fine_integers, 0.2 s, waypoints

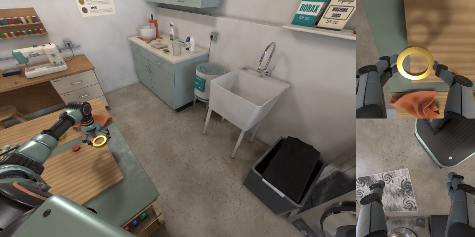R 51 -300 640, -18 -4 -98, 61 78 -15, 126, tips 0 -75 146, 12 74 147, -12 74 147. L 418 623 950, 0 1 -100, -81 58 0, 65, tips 0 41 145, 12 -41 146, -12 -40 146. Base. Camera 128 32 1588, 67 26 -69, 37 -93 0
5108,-29973,63965,-9834,-28166,1512,12610,0,-7493,14557,1151,7373,14670,-1152,7373,14670,41817,62335,94992,-14363,27901,90,6465,0,4150,14511,1152,-4080,14640,-1151,-3971,14621,0,0,0

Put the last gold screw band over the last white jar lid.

5080,-30023,63943,-9827,-28171,1400,12610,0,-7487,14560,1151,7360,14675,-1152,7360,14675,41813,58438,97132,-23849,20425,13,5002,0,1048,13714,1152,-1378,14135,-1151,-1279,14109,10,2,-6
